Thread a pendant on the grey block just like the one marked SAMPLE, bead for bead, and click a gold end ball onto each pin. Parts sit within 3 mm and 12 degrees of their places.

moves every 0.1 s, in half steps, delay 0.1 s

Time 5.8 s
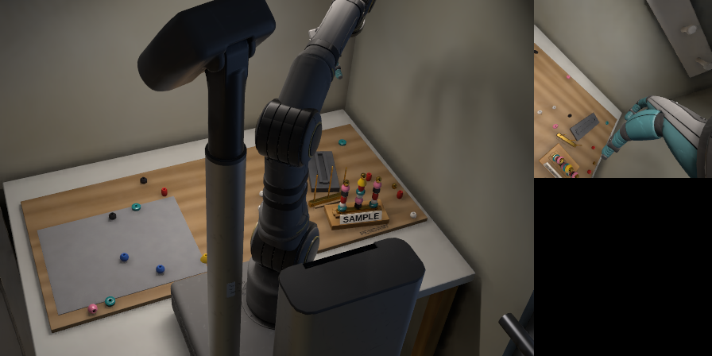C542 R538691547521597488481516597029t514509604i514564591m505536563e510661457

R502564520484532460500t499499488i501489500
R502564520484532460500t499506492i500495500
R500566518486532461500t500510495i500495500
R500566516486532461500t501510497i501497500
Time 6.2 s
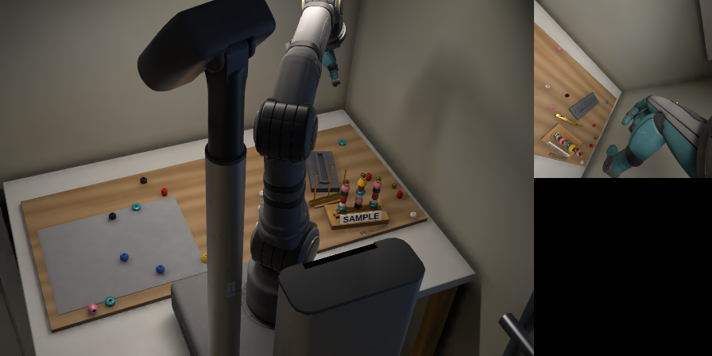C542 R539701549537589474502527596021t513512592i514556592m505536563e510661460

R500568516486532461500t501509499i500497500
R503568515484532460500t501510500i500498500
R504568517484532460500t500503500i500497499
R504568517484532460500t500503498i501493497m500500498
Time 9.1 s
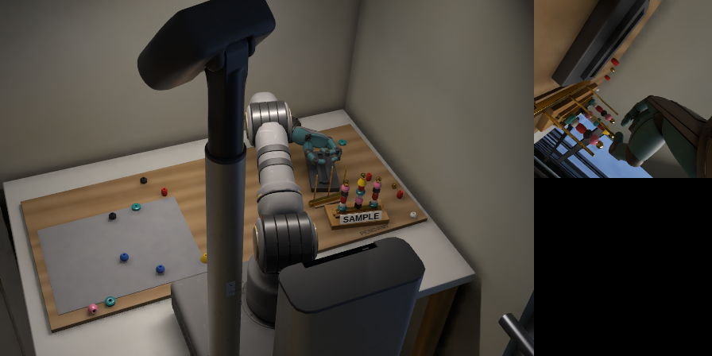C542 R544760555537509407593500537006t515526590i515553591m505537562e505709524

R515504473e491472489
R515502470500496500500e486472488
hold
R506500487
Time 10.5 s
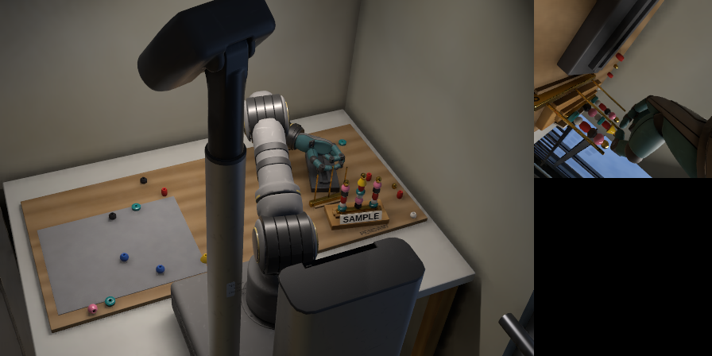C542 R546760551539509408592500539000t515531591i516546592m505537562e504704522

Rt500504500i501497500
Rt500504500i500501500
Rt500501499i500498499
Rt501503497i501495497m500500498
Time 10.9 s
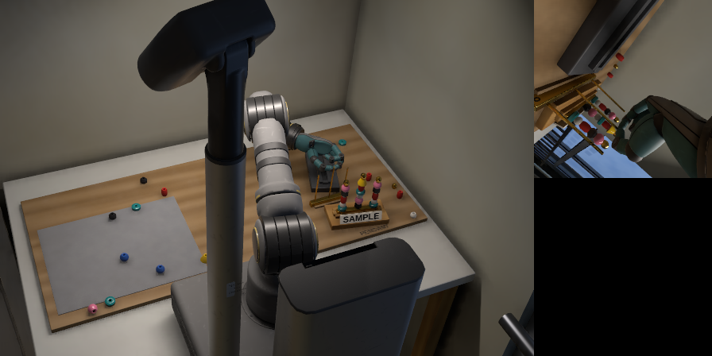C542 R546760551539509408592500539000t515534591i516545592m505537562e504704522

Rm500500497
Rt501504497i501494497
R500498500t500505497m500500497
R502496501
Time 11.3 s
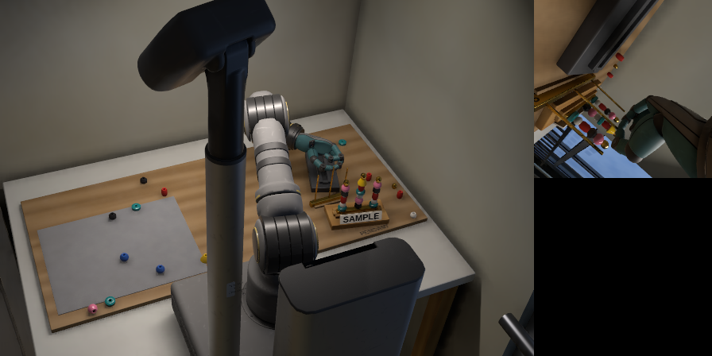C542 R546760551539509408592500539000t515532591i516544592m505537559e504704522

R502490501m500500497
R502484501
R500482500
R500486500m500500498
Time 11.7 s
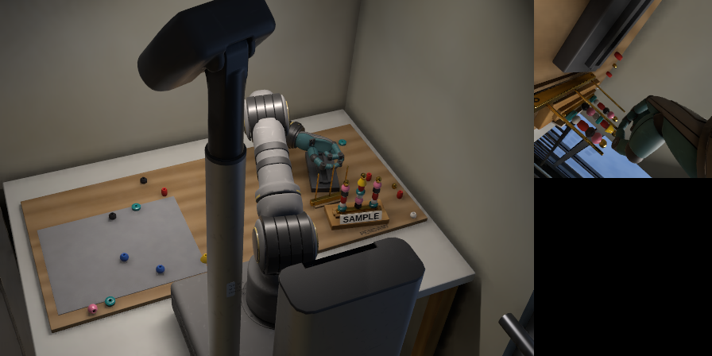C542 R546758551539509408592500539000t515532591i516544592m505537556e504703522

hold
hold
Rm500500498
hold
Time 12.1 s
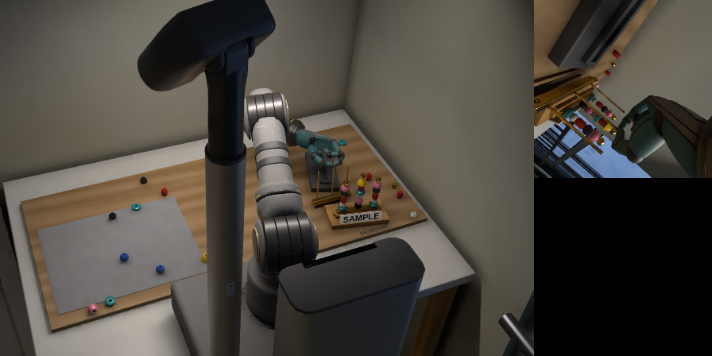C542 R546758551539509408592500539000t515532591i516544592m505537555e504702522

hold
R500482503
R498464506e482484490
R497450513500496500500
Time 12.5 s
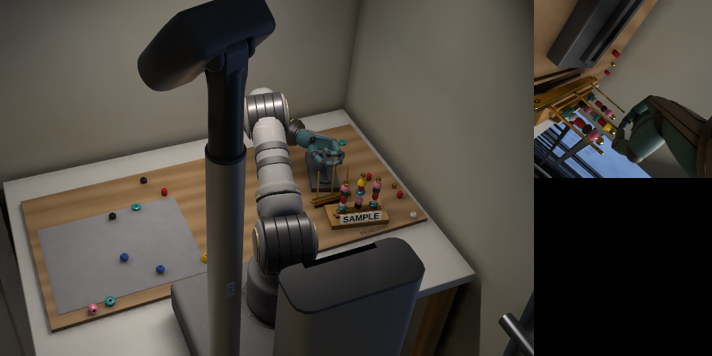C542 R546756551539509408592500539000t515532591i516544592m505537553e503701521

R496450520500490503500
R495460527500476506500
R495472530501464508500
R496484533501454508500
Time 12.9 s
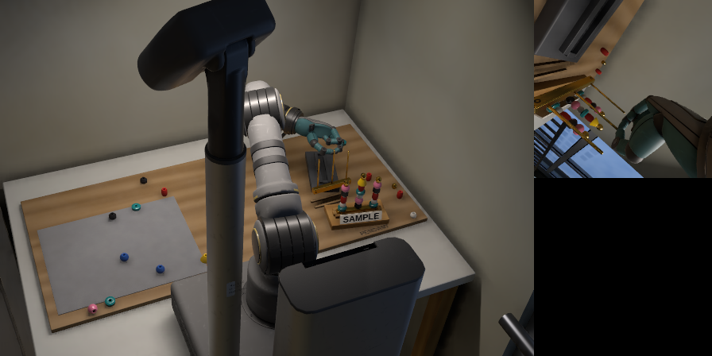C542 R546749555547510412588502547000t515532591i516544592m505537553e500697519

R497490534501450508500
R498494533501450511500
R498496533501450511500
R498496533501448511500
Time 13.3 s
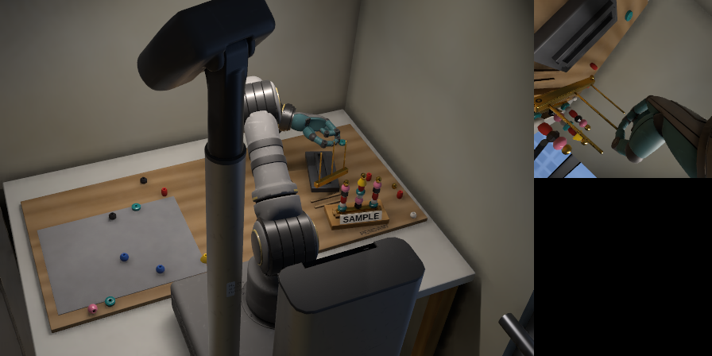C542 R546748560567514427573506568000t515532591i516544592m505537553e498690514

R500496534501448511500
R498496533501448511500
R498496533502448513500
R498496533502448513500
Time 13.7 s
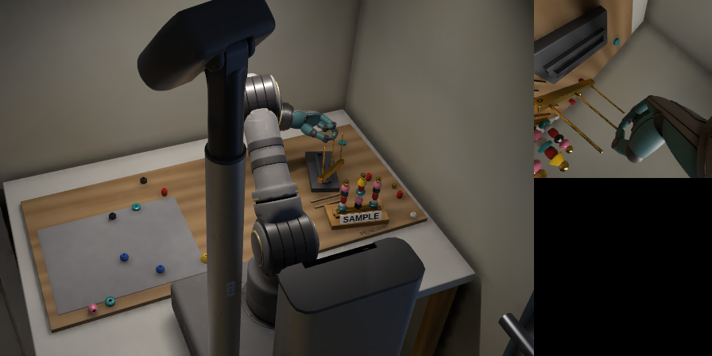C542 R546748566583518448551509585000t515532591i516544592m505537553e498683508

R501496533502448513500
R501496533501448511500
R501498533501448511500
R501502533501450511500
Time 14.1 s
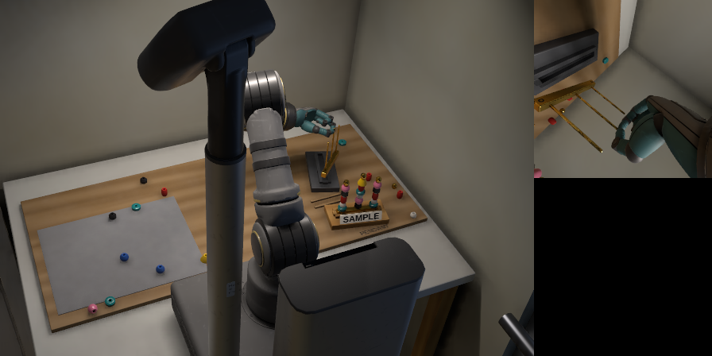C542 R547747572593524473525511596000t515532591i516544592m505537553e500677503

R501506533501450511500
R502514531501454511500
R501518530501458511500
R500516521501470508500
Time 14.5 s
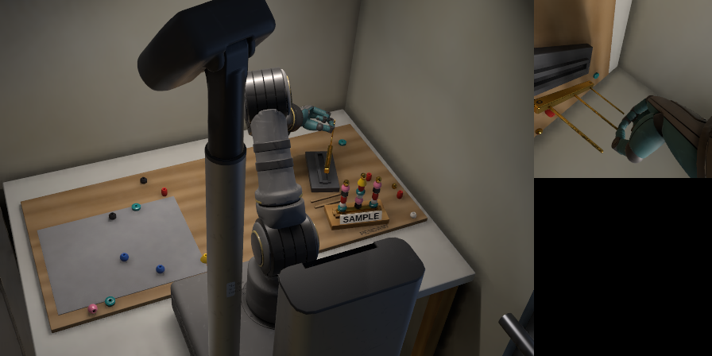C542 R547749578596529497500510599000t515533591i516544592m505537553e502674499

hold
R500504506
R500502503500496500500
hold
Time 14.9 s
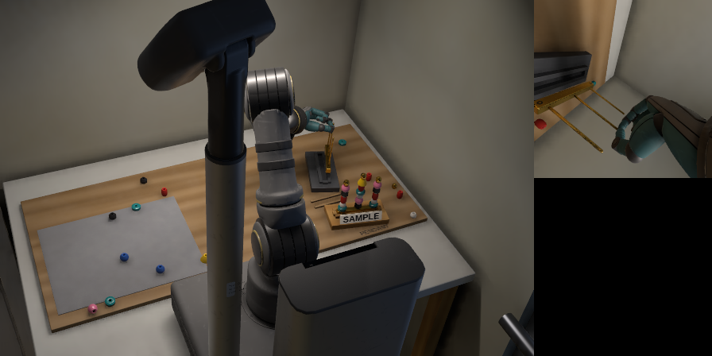C542 R547751580595531504493510599000t515532591i516544592m505537553e503673499

hold
hold
R490500499501496490500
R480504496500490479500
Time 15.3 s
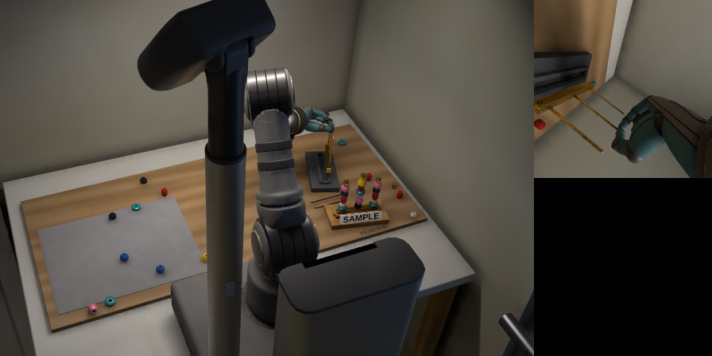C542 R547751580595530505492510599000t515532591i516544592m505537553e503673499

R471506494500486469500
R468508491501484464500
R471510491502486467500
R477512493502488470500
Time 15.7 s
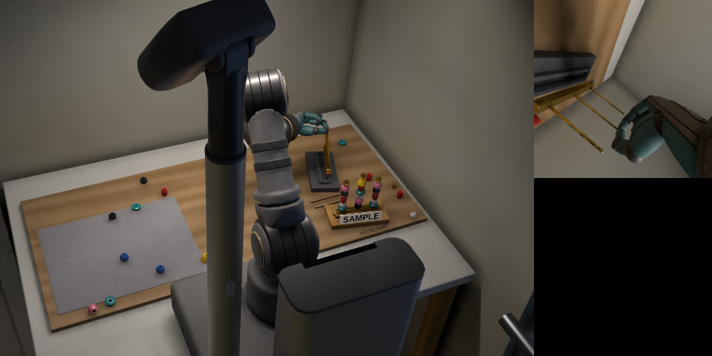C542 R543751579598514512486512598000t515532591i516544592m505537553e499676501

R484510497501492480500
R491506498
hold
hold
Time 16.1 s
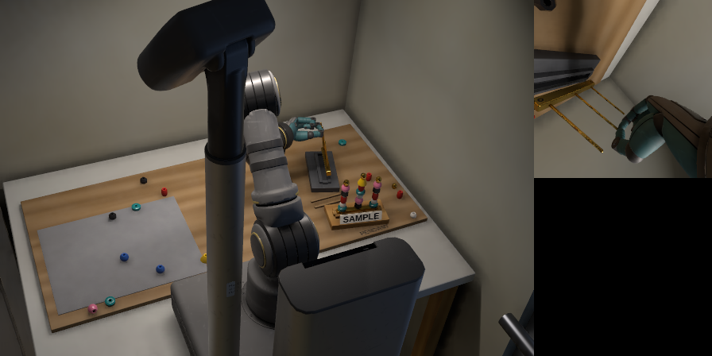C542 R541752578599506515484513598000t515532591i516544592m505537553e497678503

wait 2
R496502499
R493504499
R491504498497500500500
R494506500
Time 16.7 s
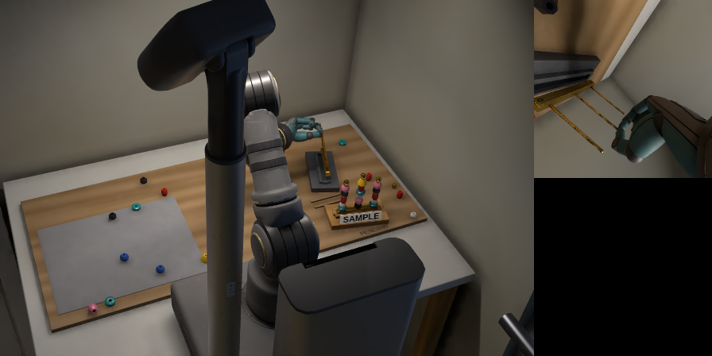C542 R540752578599506515484513598000t515532591i516544592m505537553e497678503

R497506500
R499508502
R497506500
R496506502
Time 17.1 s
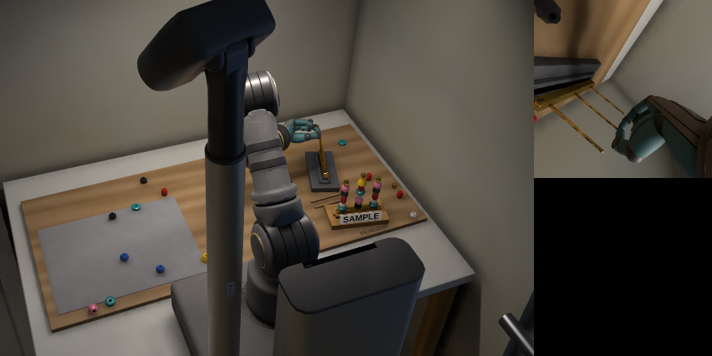C542 R539754578599506515484514598000t515532591i516544592m505537553e496679503

R496504505500500503500
R498502506500500506500
R502502507501500508500
R506502505501500508500
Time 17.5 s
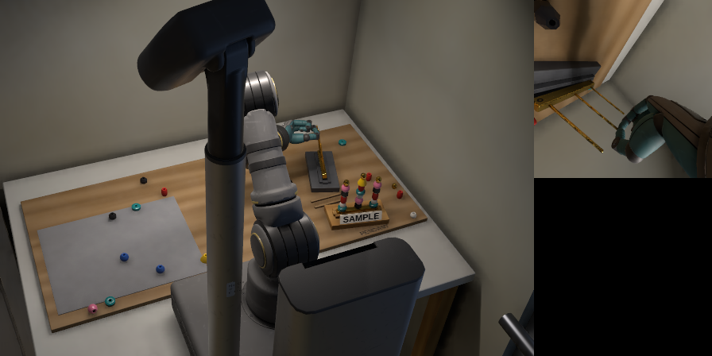C542 R538754579599507515484514598000t515533591i516544592m505537553e496679503

R512504502504500511500
R515504497505500512500
R516506493507500514500
R519508490507500514500
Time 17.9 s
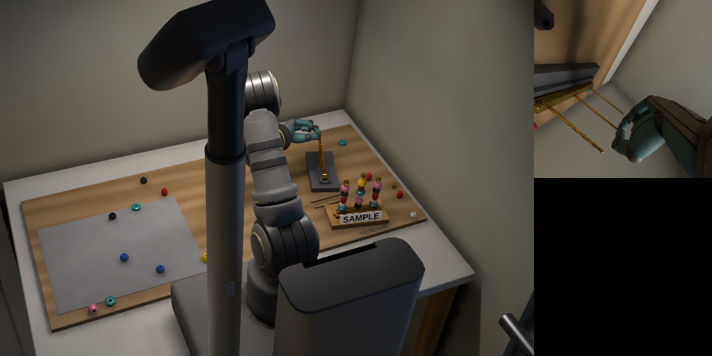C542 R540755579598513515483511598000t515532591i516544592m505537553e498678503

hold
hold
hold
hold
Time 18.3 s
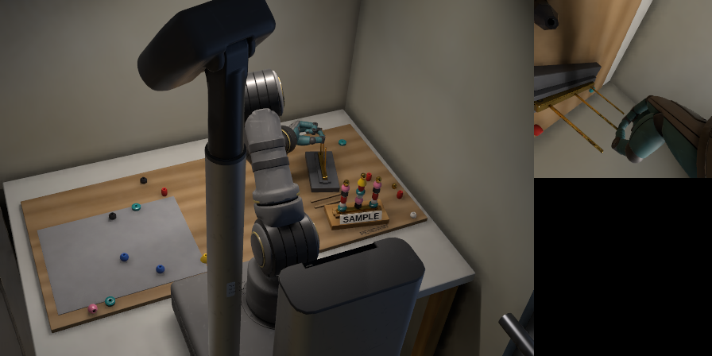C542 R542756578597517516483507598000t515532591i516544592m505537553e499677503

hold
Rt501502499i501497498
Rt499500500i500499500
Rt500499500i500501500
Rt500498500i500502500
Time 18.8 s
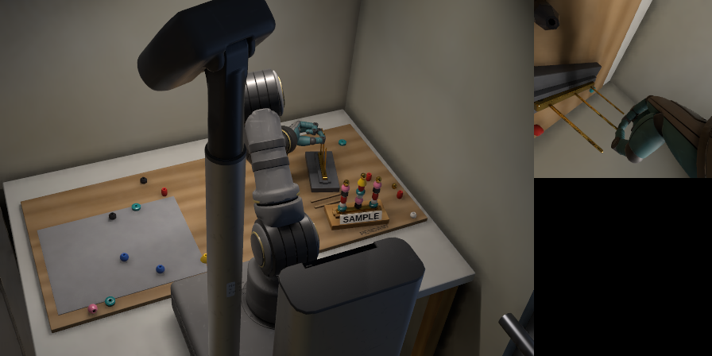C542 R542756578597517516483507598000t514532591i516544592m505537553e499677503

Rt500497500i499503500
Rt500495500i499507500m500500502
Rt500493500i499509500m500500505
Rt500496500m500499506
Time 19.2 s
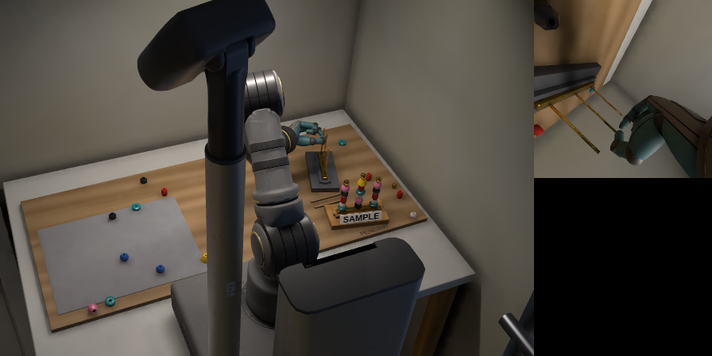C542 R542756578597517516483507598004t515527591i515550592m505537555e499677503

Rm500500505
Rm500500504
hold
Rm500500502
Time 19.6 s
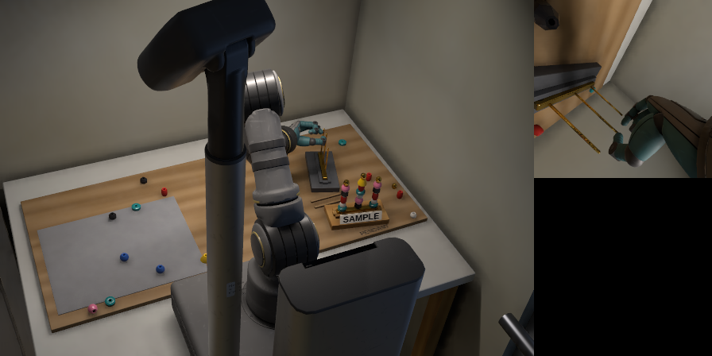C542 R542756578597517516483507598007t514525591i515554592m505536561e499677503

R491496498
R473490495
R454482492
R442474490
R450474491
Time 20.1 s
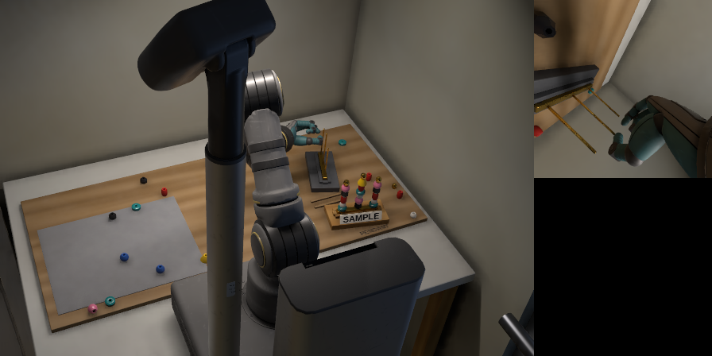C542 R538755577597517516483507598007t514525591i515554592m505536562e498676501

R465480494
hold
hold
hold
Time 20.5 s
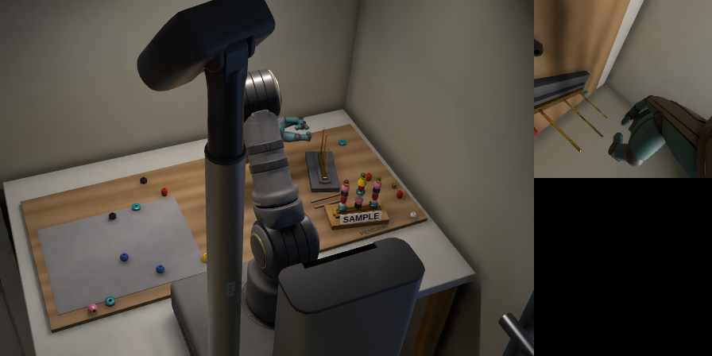C542 R532752576597517516483507598007t514525591i515554592m505536562e497675498

R500500500
hold
Rt500499501i500501502m500500501
Rt500494507i499508508m499501510
Rt500484513i501521513m499508527
Rt501471512i502529510m499532540
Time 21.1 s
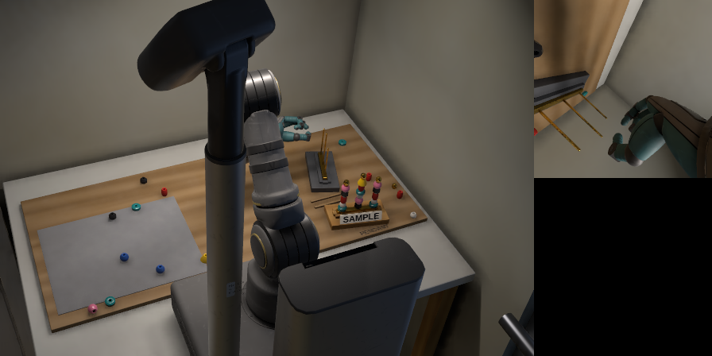C542 R532752576597517516483507598013t514522595i514559598m505536568e497675498

Rt500472506i505525504m500550532
Rt498481500i502513499m501545516
Rt498491498i503505499m501526502
Rm501510499
